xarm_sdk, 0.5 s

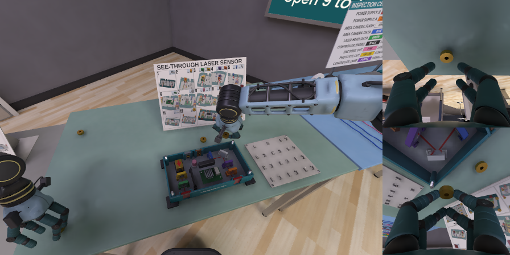R 531 -145 104, 36 -20 -91, 51 86 1, 21, tips 19 -18 130, 19 19 131, -19 6 126, -19 -5 126. L 202 396 49, -40 -11 -91, 27 -96 0, 40, tips 18 28 131, 19 -28 131, -19 -27 131, -19 28 131. Base. Head 0 47. Camera 132 2 550, 68 0 -73, 0 -100 0
right.set_servo_cartesian([531.0, -144.7, 104.3, 179.3, 24.0, 148.8])
right.set_gripper_position(159)
right.move_thumb(18.7, -17.9, 130.0)
right.move_index(18.6, 19.2, 130.7)
right.move_middle(-18.6, 6.0, 126.4)
right.move_ring(-18.6, -5.1, 126.4)
left.set_servo_cartesian([202.2, 396.1, 48.5, 179.9, 24.3, 15.3])
left.set_gripper_position(301)
left.move_thumb(18.4, 27.9, 131.1)
left.move_index(18.6, -27.9, 131.1)
left.move_middle(-18.6, -27.4, 131.3)
left.move_ring(-18.6, 27.9, 131.2)
base.move(0.0, 0.0, 0.0)
head.move(0.1, 47.0)

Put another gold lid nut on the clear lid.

right.set_servo_cartesian([409.6, -206.5, 117.7, 180.0, 24.0, 109.7])
right.set_gripper_position(46)
right.move_thumb(18.7, -2.1, 124.0)
right.move_index(18.6, -6.6, 119.6)
right.move_middle(-18.6, -5.9, 120.3)
right.move_ring(-18.6, 6.5, 120.3)
left.set_servo_cartesian([202.4, 396.1, 48.5, 180.0, 24.2, 15.3])
left.move_thumb(18.4, 27.4, 131.4)
left.move_index(18.6, -27.5, 131.6)
left.move_middle(-18.6, -27.7, 131.3)
left.move_ring(-18.6, 27.6, 131.2)
base.move(0.0, -0.1, 0.0)
